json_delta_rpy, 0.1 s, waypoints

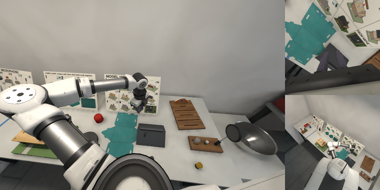R 615 -80 156, -1 0 -100, 64 -77 -1, 26. Base. Camera 250 -17 650, 70 -15 -70, -21 -98 0

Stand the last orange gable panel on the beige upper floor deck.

{"arm": {"position": {"x": 6.7, "y": -58.7, "z": -2.5}, "rotation": {"roll": -0.3, "pitch": -0.2, "yaw": 6.0}}, "base": {"forward": 0.1, "left": 1.0, "turn_left": 0.0}}
